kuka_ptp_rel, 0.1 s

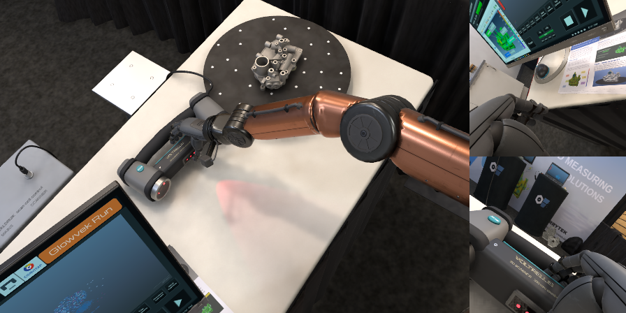R joints 57 79 22 40 -39 0 19, 563 -641 806, 36 5 -93, 63 -75 20, 57, tips 12 5 105, 18 74 106, 3 74 105, -10 75 102. L joints -40 58 -10 120 57 -33 -27, 425 -57 913, 0 0 -100, -100 0 0, 81, tips 13 10 103, 18 -89 104, 3 -89 105, -11 -90 102. Torso joints 195. Camera 450 -96 1715, 0 -48 -88, -99 15 -8

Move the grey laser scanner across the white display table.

R: PTP_REL {A1 -0.15, A2 -0.43, A3 -0.77, A4 0.67, A5 0.39, A6 -0.41, A7 0.37}
R: GRIP(56.6)
